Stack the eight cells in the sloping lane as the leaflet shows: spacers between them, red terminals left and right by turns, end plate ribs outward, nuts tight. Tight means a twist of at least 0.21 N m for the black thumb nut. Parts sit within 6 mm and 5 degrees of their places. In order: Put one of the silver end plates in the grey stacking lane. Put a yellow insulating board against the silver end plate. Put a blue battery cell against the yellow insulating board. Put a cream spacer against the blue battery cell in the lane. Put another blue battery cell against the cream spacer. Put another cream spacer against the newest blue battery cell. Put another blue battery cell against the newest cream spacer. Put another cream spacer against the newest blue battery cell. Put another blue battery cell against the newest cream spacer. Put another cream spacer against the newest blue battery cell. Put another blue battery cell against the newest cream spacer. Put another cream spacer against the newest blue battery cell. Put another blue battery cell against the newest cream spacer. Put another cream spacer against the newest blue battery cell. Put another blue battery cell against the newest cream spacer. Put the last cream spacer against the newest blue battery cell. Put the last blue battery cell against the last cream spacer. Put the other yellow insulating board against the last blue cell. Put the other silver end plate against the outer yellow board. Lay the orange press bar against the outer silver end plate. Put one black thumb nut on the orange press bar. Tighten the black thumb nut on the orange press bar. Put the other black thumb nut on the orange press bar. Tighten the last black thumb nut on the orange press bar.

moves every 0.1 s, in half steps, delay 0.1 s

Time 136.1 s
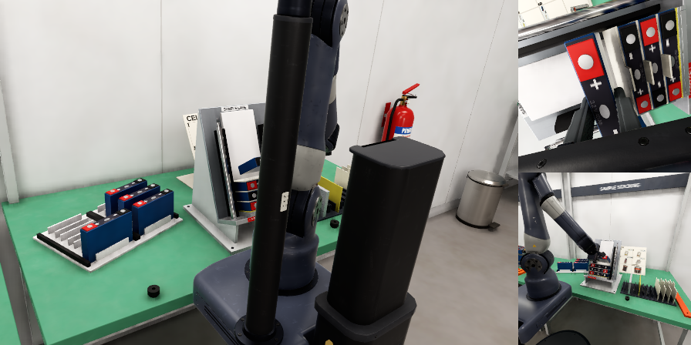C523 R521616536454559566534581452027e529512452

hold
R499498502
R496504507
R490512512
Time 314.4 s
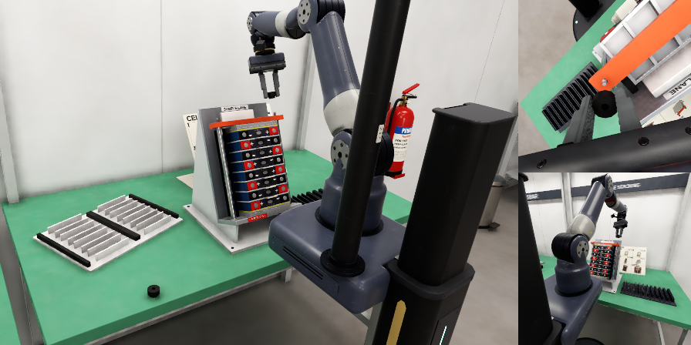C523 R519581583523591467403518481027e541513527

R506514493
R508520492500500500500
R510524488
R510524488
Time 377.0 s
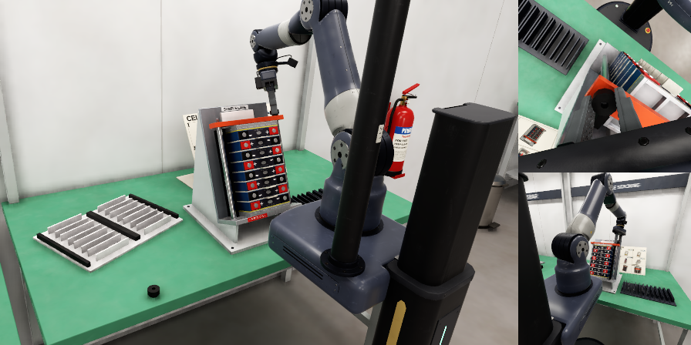C523 R523593579524591466489468406028e542511526

hold
hold
R500498500502504499515
R500498500502504501514
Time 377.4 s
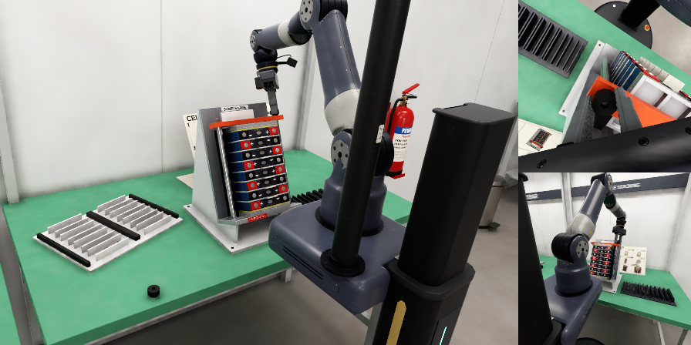C523 R523593579524591466483469406028e542511526

hold
hold
hold
hold
R499488502
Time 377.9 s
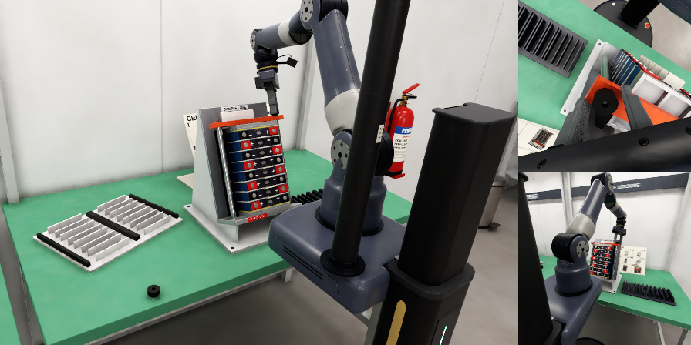C523 R522593579523591466482470406042e542511526

R496476505
R493470509
R493470509
R496474507
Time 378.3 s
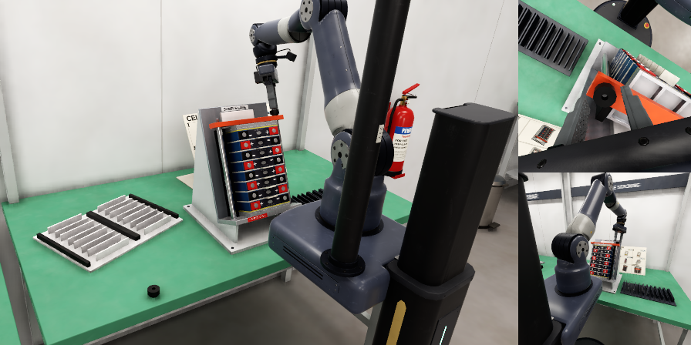C523 R521588580523591467482470406042e542511526

R497482503
hold
R501496498
hold
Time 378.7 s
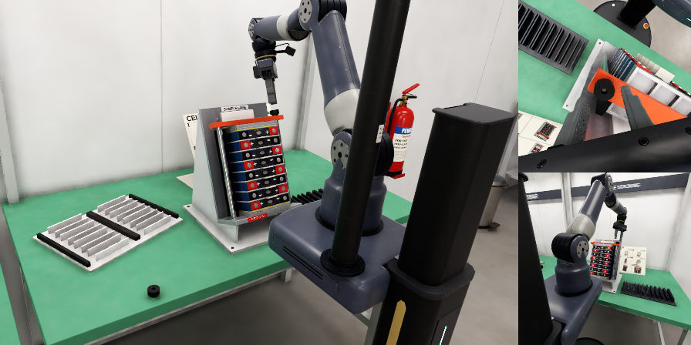C523 R520585581523591466482470406042e542512527

hold
R499496498500494500500
R495492496499486502500
R490488493498478506500
R484486489498472508500
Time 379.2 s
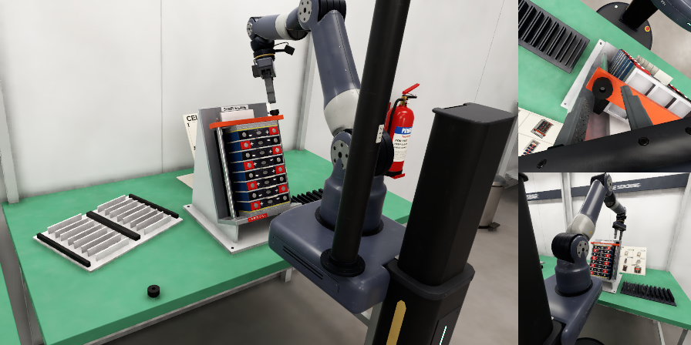C523 R519584581525591468489470405042e541512526

R480484484496466507500
R475482478496464507500
R468482472498464508500
R465482470498464508500
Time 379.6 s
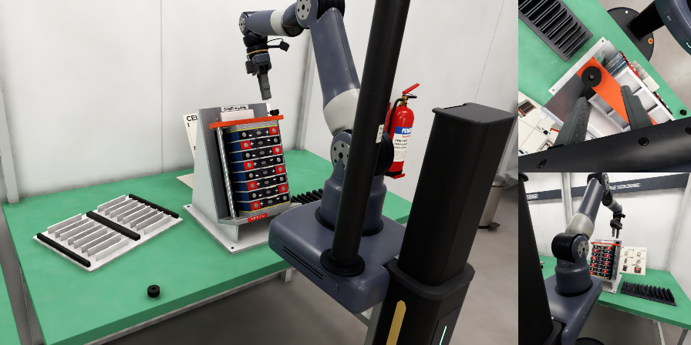C523 R514581577527592472515467407042e540510523

R462484467496464507500
R458484464496464507500
R457486461496464507500
R458488457495464509500
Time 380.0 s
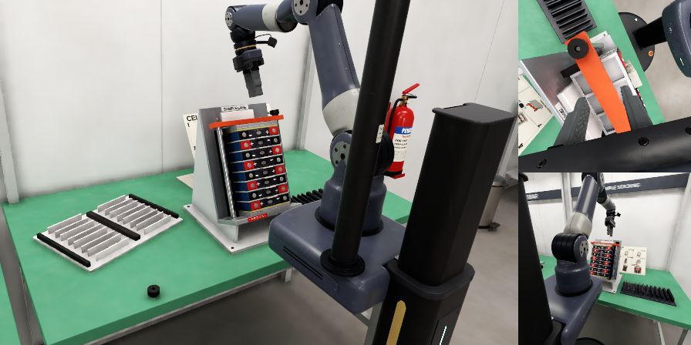C523 R505578570529593477541466415042e537507517

R457492453495464509500
R456494450496464507500
R454494450496464507500
R454498450496464507500
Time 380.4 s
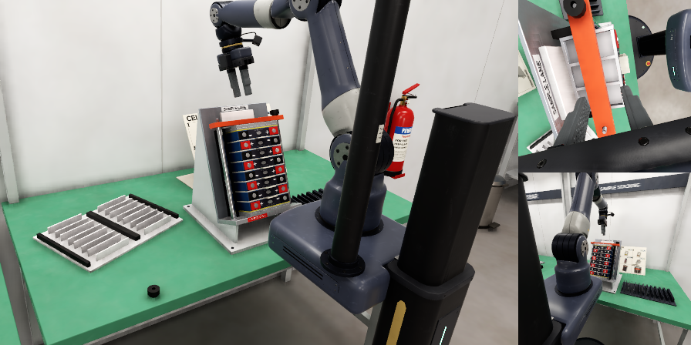C523 R495576560530594483564467431042e534505510

R458502449496466507500
R459504445496464507500
R459508445494464507500
R460512443494464507500
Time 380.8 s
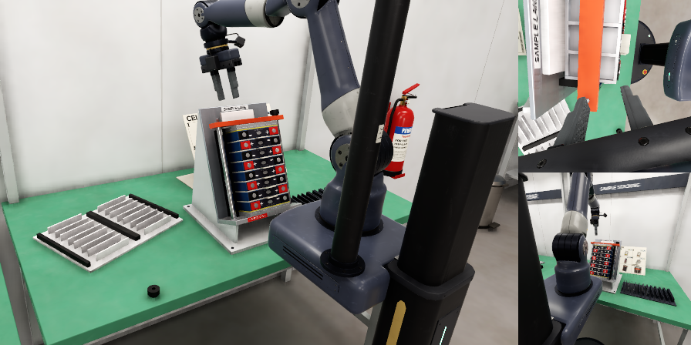C523 R485577549529595488582469452042e532503504

R463516446494464507500
R464516444496464507500
R466518445496464507500
R468522443495464505500
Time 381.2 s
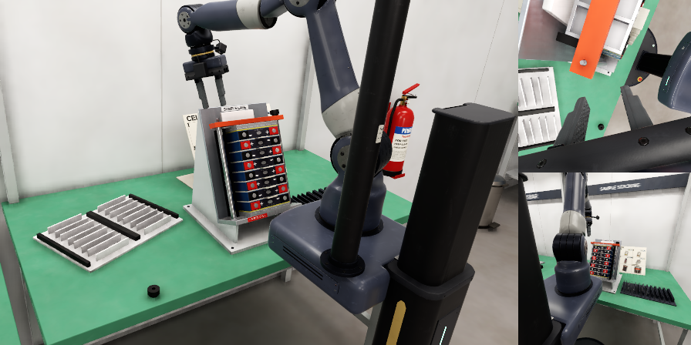C523 R477580537528596492593471477042e530502498

R470526444495464505500
R472528444494464507500
R472532443494464507500
R474534445495464505500
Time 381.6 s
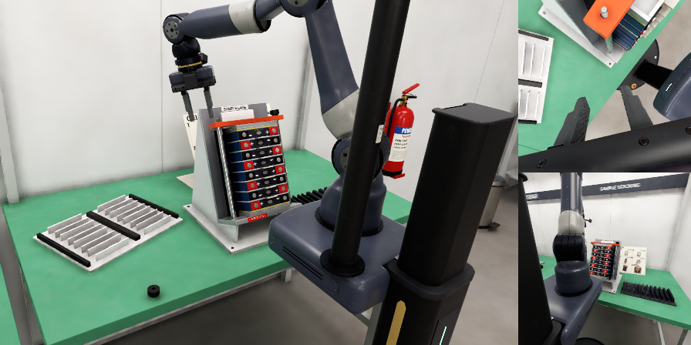C523 R470586524526597496597475505042e527502493

R476538444495464505500
R478538444495464505500
R478540444495464505500
R480540447495464505500
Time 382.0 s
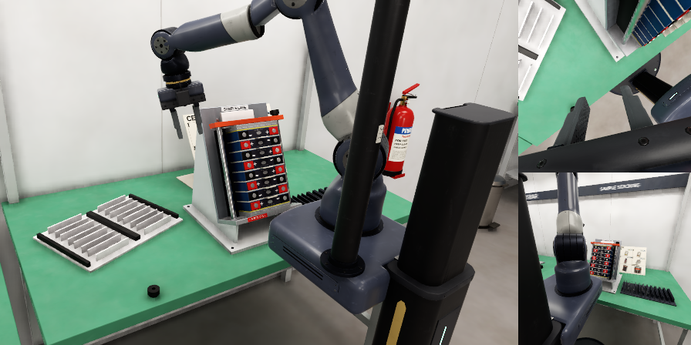C523 R464595512524597499592478532042e524503489

R485542450494464507500
R485548448494462507500
R486548446495464505500
R488548445495464505500
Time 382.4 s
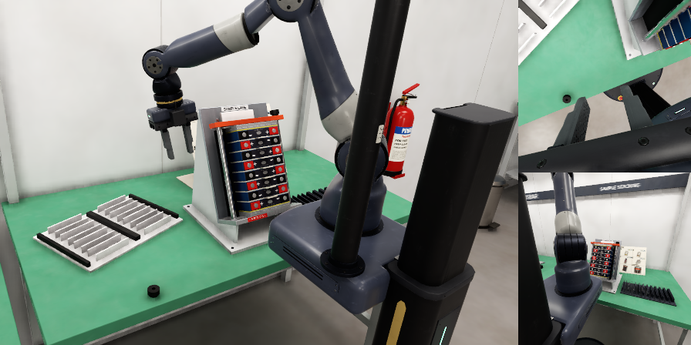C523 R460605501520598501580483557042e520504485

R492548448496464505500
R493550450496464505500
R492552454495464505500
R491554456495464505500
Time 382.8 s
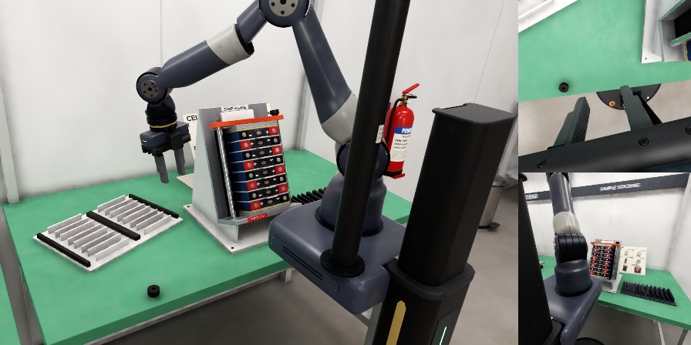C523 R458616489517599503563487577042e516507480

R492552454495464505500
R492552452495462505500
R492554454495464505500
R493554457496464505500
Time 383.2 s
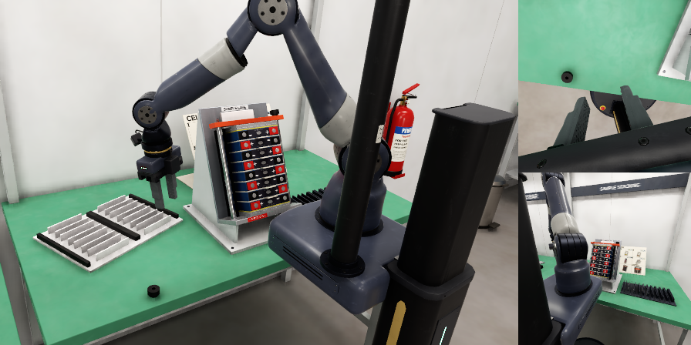C523 R455628479513599503539492592042e510511476

R493556457496464505500
R495556457495464505500
R495556457495464505500
R497554460496464507500
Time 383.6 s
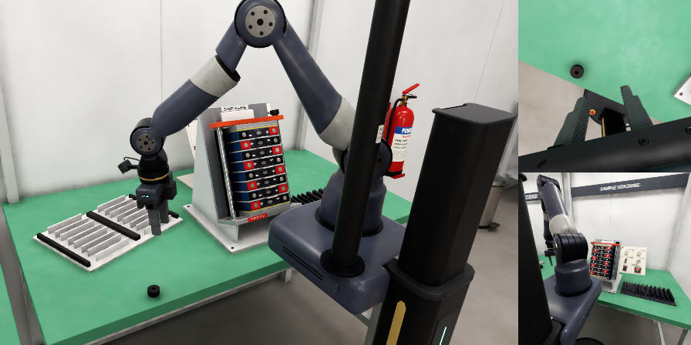C523 R454641470509600503513496599042e503516471

R498556464496464507500
R498554468495464505500
R497556472495464505500
R497552474496464505500
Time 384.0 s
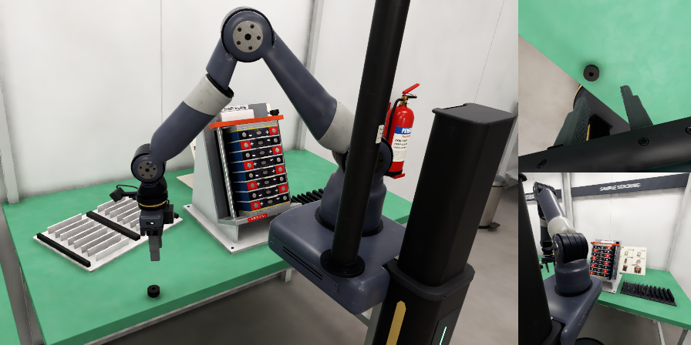C523 R453653462504600502485499599042e498523467

R498552477496464505500
R499552481496466505500
R499540487497476503500
R502526492499484504500
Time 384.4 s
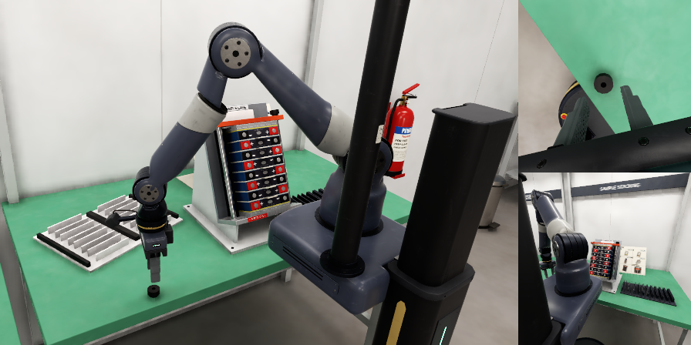C523 R452665457501600500461500592042e492530463

R501510498499492502500
R502502501
hold
hold
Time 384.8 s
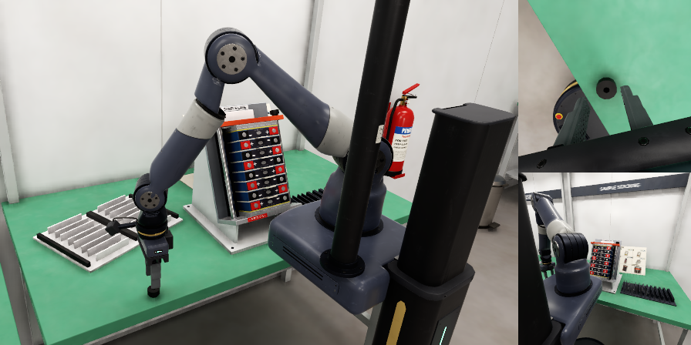C523 R452667457500600500456500590042e490533463

hold
hold
hold
R501498502
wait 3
R502502501500494500500
R502508501500488500503
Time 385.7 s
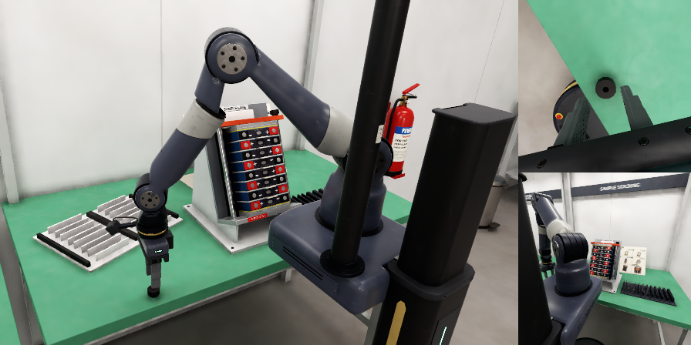C523 R452667457500600500456500590042e490533463

R503514503500480500500
R503516503499474502497
R501520502499474502500
R501522502500476500500
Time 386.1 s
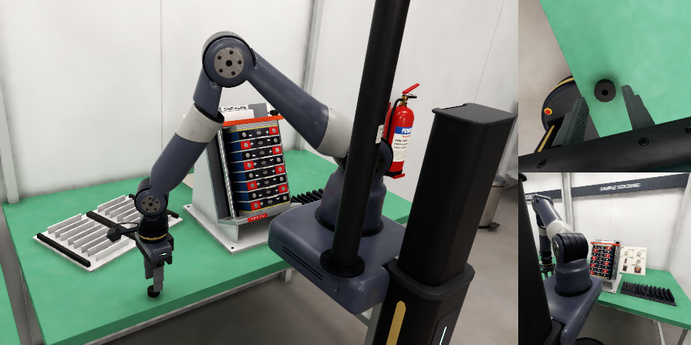C523 R452670457500600500442500581041e489535463

R501524502500482500500
R502522501500490500500
R502520501
R500512500
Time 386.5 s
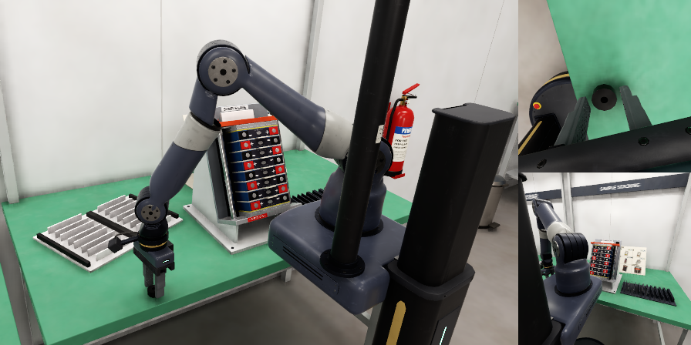C523 R452676458500600500433501574040e487539463

hold
R502500501
R502500501499500502460
hold
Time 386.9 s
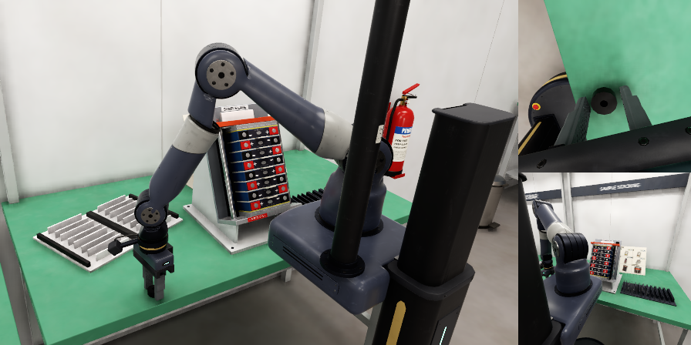C523 R452677458500600500433500574040e486541463

R502498501500500500500
hold
R502498501
hold
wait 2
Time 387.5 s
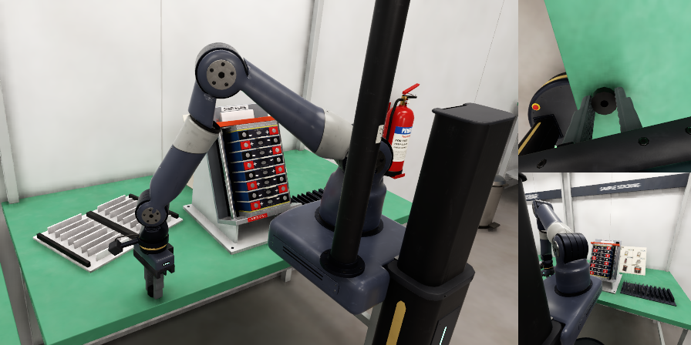C523 R452677458500600500433500574028e486541463

R502488501
R502476501
R503456505500496500500
R501438511498490499500
R502422523494484498500
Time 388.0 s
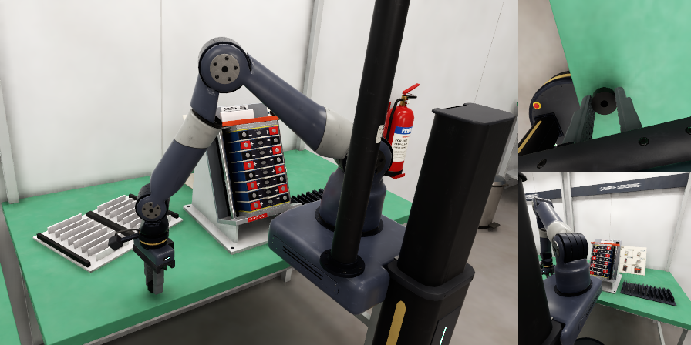C523 R452672458500600500432500574028e488536463

R503416534492478498500
R506416545492476498500
R506418552492476498500
R509420558492476498500
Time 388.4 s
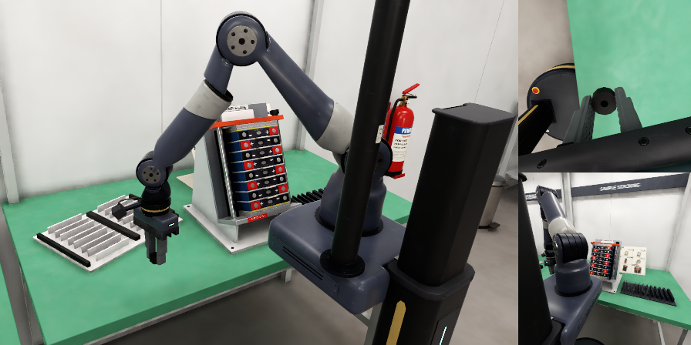C523 R453655465501600495422504563028e496524470

R510422561492476498500
R511424563492476498500
R512424568492476498500
R514426570494476500500
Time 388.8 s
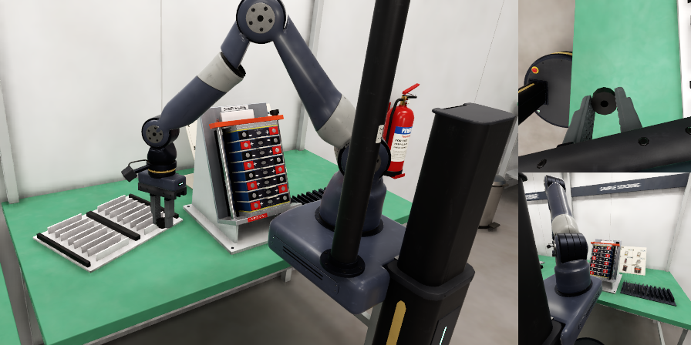C523 R454638478504599489412509547028e506514479

R514432568494478500500
R514430570494480500500
R513428574492478500500
R513432574492478500500
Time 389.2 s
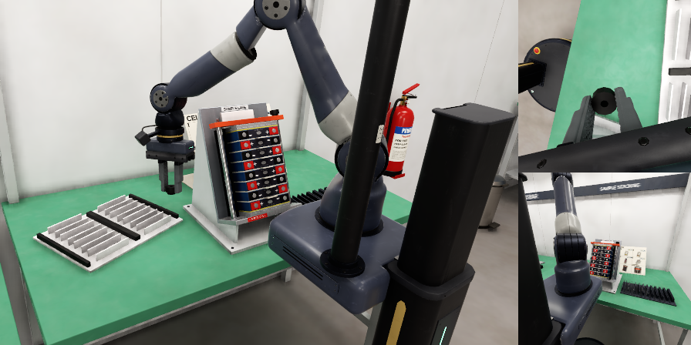C523 R457622493506599484406511531028e515508487

R513436574494478500500
R515436573494478500500
R518436571494478500500
R521436572493478502500
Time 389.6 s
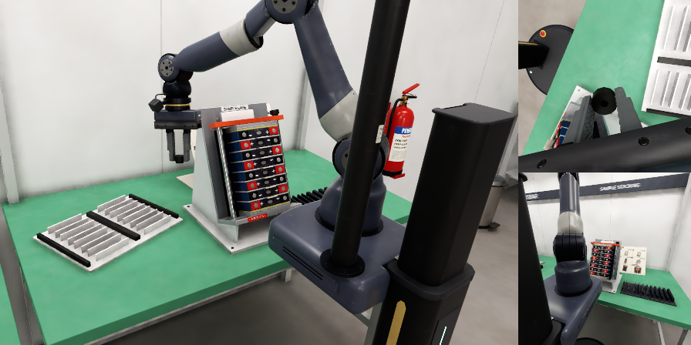C523 R459608509509598480402511514028e521506493

R523436575491476502500
R523438575491476502500
R522440577491474502500
R527444576491472502500
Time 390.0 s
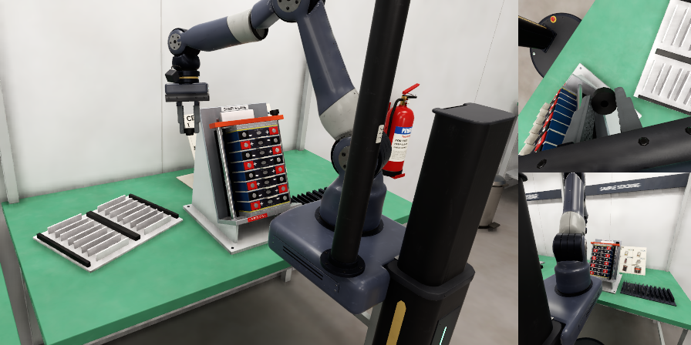C523 R463594525511596476401510496028e524505499

R532446577489470501500
R535456574487470501500
R537466570487468501500
R535478560487468501500
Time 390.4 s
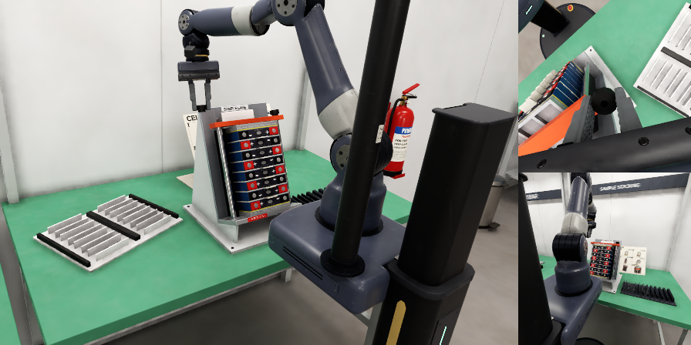C523 R469583542516594471404508473028e525508508

R532488548489468501500
R524496532492476500500
R515500514494484500500
R507502504
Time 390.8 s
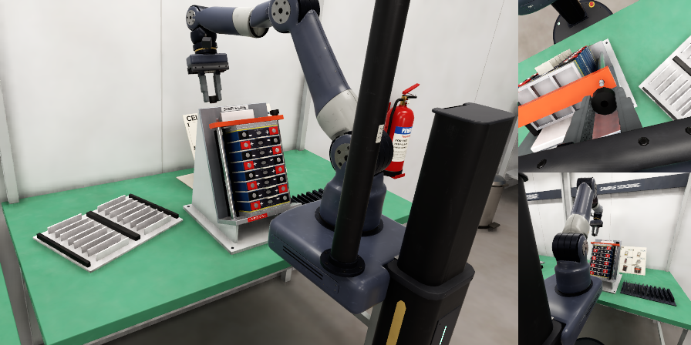C523 R476580553522592467412504453028e523513515

hold
R504498499500500500500
hold
R502500499
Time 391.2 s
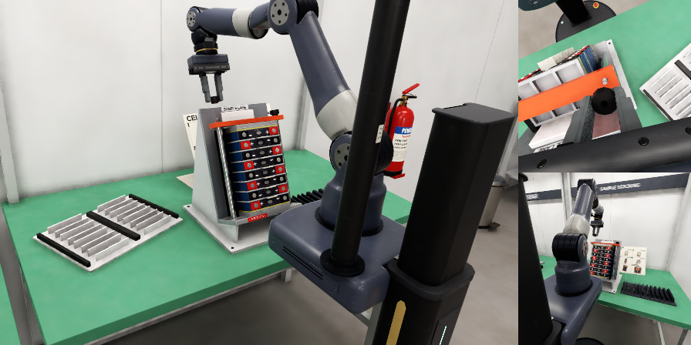C523 R476580554523591466414503449028e523513515

R504506495
R505512491
R508520488
R508528486
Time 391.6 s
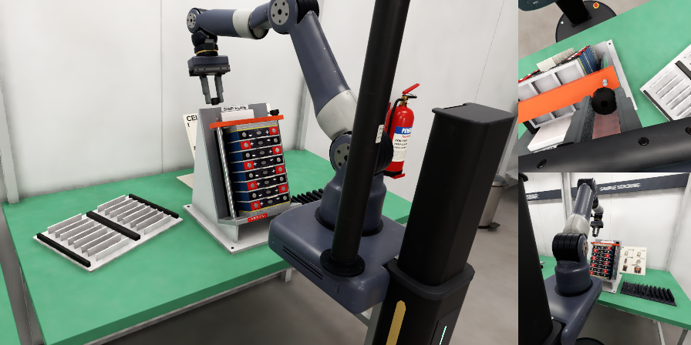C523 R477582553523591466414503449028e523513515

R510528486
R510522488
R508516492
R505508495
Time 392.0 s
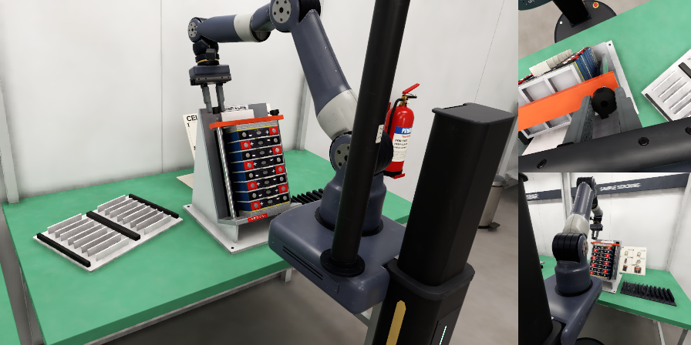C523 R478588550523591466414503449028e524512514

R502504499
hold
hold
hold
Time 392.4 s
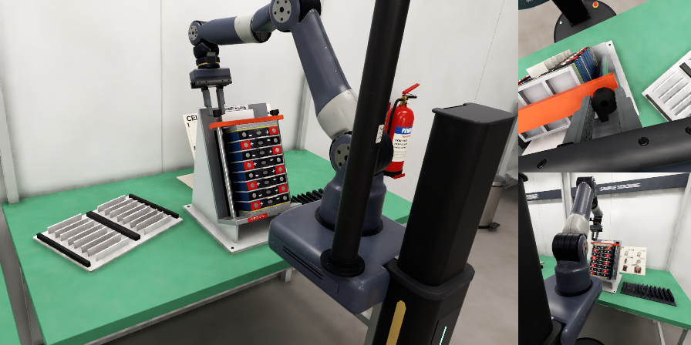C523 R478589550523591466414503449028e524512514

hold
hold
R503498497
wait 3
R504500501
R503500503
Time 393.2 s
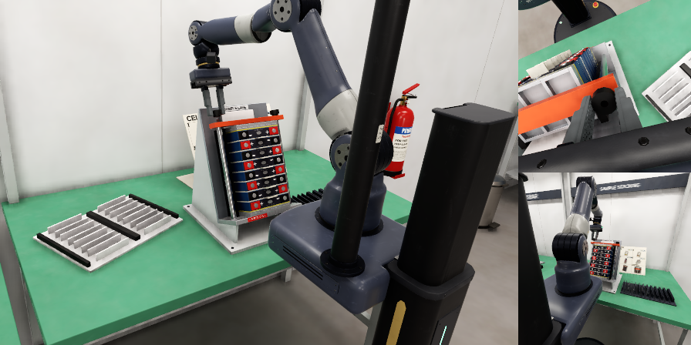C523 R478589549523591466414503449028e524512514

R503502503
hold
R502500499
R503500497
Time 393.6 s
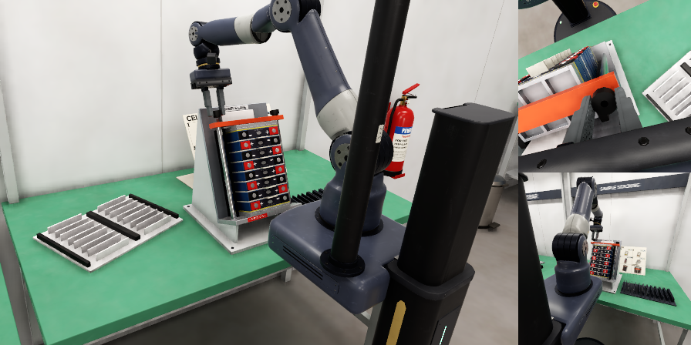C523 R479590550523591466414503449028e524512514

R503502497
R503504497
R503504497
R505502497
